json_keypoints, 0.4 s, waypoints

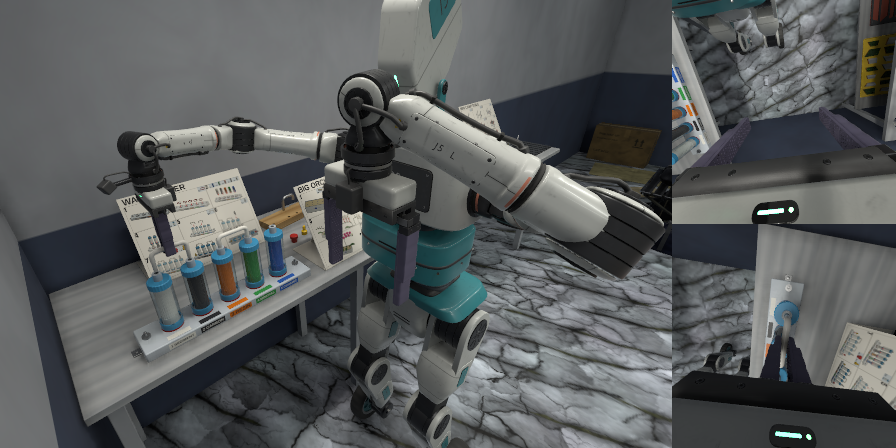R 557 -360 1052, 0 0 -100, 1 -100 0, 11. L 406 170 1186, 0 0 -100, 0 100 0, 128. Base. Camera 729 476 1516, -57 -66 -48, -75 66 -2
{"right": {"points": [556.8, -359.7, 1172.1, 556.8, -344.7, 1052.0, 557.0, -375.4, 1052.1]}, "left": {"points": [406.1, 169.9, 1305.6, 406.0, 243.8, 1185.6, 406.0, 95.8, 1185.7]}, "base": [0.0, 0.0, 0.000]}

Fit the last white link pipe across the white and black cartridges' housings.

{"right": {"points": [557.9, -359.4, 1164.4, 557.8, -345.8, 1044.4, 558.0, -373.6, 1044.4]}}
